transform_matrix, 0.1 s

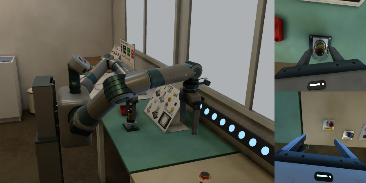R 540 -480 338, 0 0 -100, 0 -100 0, 128. L 431 253 88, 0 0 -100, 32 -95 0, 69. Base. Camera 39 -1575 890, 22 92 -31, 97 -23 0
right matrix: 1.000 0.000 -0.002 0.540 0.000 -1.000 0.001 -0.480 -0.002 -0.001 -1.000 0.338; gripper: 0.128
left matrix: 0.948 0.318 0.002 0.431 0.318 -0.948 -0.002 0.253 0.001 0.002 -1.000 0.088; gripper: 0.069
base: 0.000 0.000 0.000

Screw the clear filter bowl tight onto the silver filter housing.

left matrix: 0.905 0.425 0.001 0.431 0.425 -0.905 -0.001 0.254 0.000 0.002 -1.000 0.087; gripper: 0.033
